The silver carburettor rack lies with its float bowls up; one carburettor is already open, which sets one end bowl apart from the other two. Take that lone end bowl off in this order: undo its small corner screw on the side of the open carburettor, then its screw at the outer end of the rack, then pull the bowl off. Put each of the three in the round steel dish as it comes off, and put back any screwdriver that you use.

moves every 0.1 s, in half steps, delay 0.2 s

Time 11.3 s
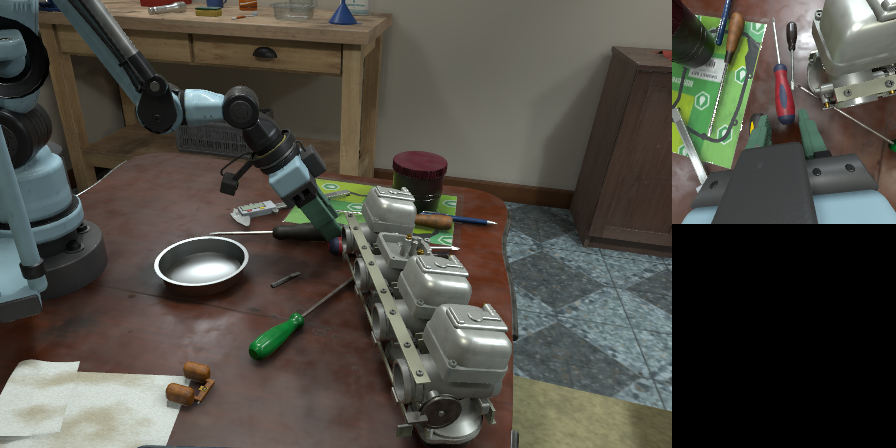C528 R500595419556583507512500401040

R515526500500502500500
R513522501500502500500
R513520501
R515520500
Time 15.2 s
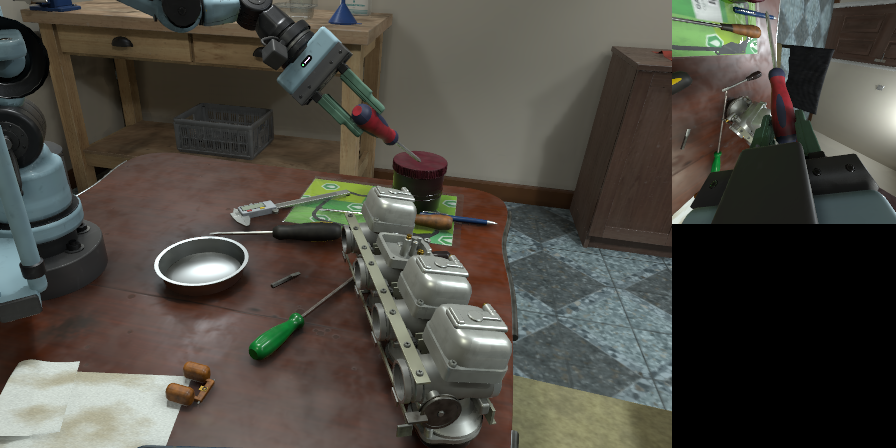C528 R513555422575561473566427517032

R512512508415452502500
R510514509416454502500
R510514509427460502500
R508516510439466503500
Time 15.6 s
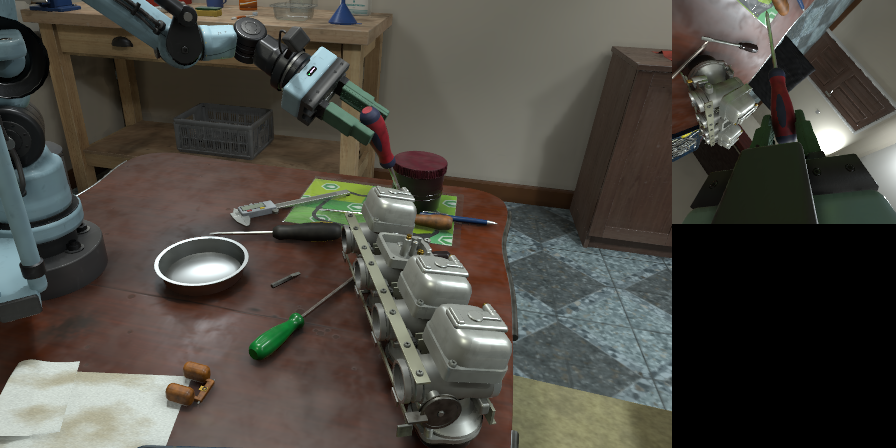C528 R516557424584543468550457575032

R505526507458476502500
R502534504477486503500
R496528502496494517500
R490516502507498532500
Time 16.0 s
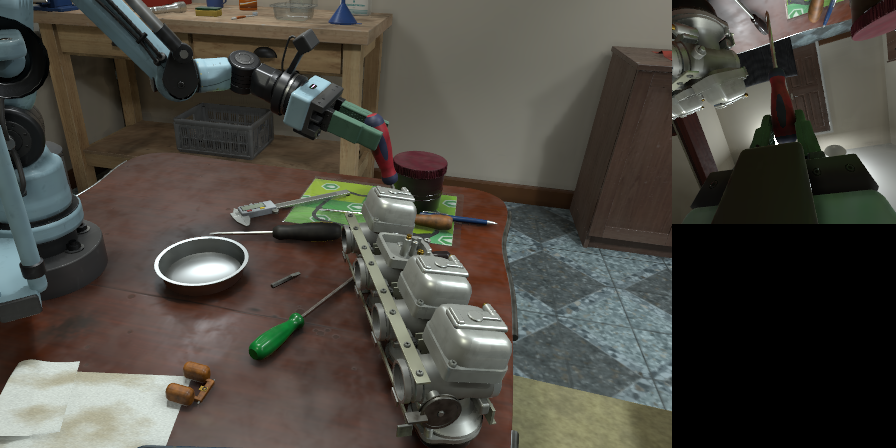C528 R517561426591531473529496596032

R486510502512502540500
R486510503512502545500
R484510504513500547500
R484508504513500547500
